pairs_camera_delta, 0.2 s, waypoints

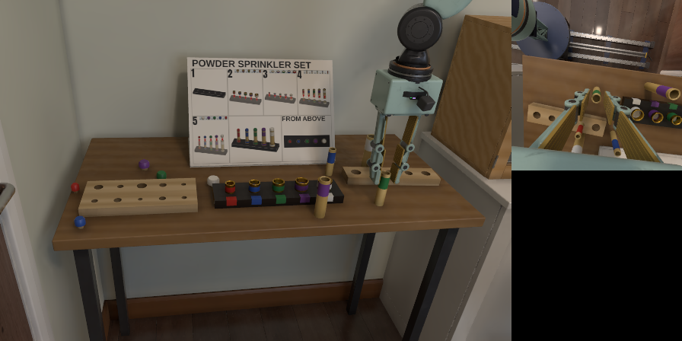R 314 4 1019, -6 87 48, -98 3 -17, 38. Base. Camera 1368, 6 -87 -48

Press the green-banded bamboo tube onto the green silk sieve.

position x=+0 y=+3 z=+2 rotation rx=+0.0 ry=-0.2 rz=+0.2 grip=-38 | base forward=+0 left=+0 turn_left=+0.0
